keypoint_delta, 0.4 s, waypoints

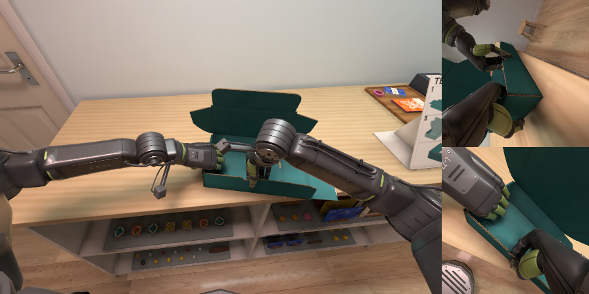R 91 479 319, 0 96 -28, 0 28 96, 0, tips 16 40 122, 21 54 124, 4 53 124, -12 49 121, -27 53 110. L -40 499 400, 10 84 53, -99 7 9, 29, tips 15 -26 124, 21 -70 126, 4 -69 125, -13 -68 122, -27 -70 110. Base. Head 12 46. Camera 1382, 0 72 70, 100 0 0

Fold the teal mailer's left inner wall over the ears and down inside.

R500503500500499499500500499t501526487i499485493m500495498r501497499l500501500 L499500501504500500495501501t500497501i500501500m500502499r501505500l500505500 B500500500 E500500
